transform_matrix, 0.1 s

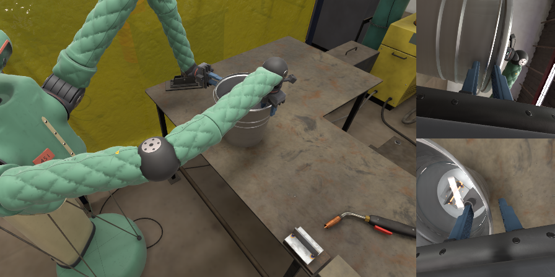R 894 365 1152, 4 21 -98, 70 -71 -12, 45. L 671 537 1146, 84 -53 6, -5 3 100, 22. Camera 810 -478 1824, -14 68 -72, 98 18 -2
right matrix: 0.718 0.696 0.036 0.894 0.676 -0.708 0.206 0.365 0.168 -0.123 -0.978 1.152; gripper: 0.045
left matrix: 0.534 -0.051 0.844 0.671 0.845 0.031 -0.533 0.537 0.001 0.998 0.059 1.146; gripper: 0.022

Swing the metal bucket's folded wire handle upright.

right matrix: 0.718 0.696 0.035 0.894 0.676 -0.707 0.206 0.365 0.168 -0.125 -0.978 1.152; gripper: 0.005
left matrix: 0.534 -0.051 0.844 0.672 0.845 0.032 -0.533 0.536 0.000 0.998 0.060 1.146
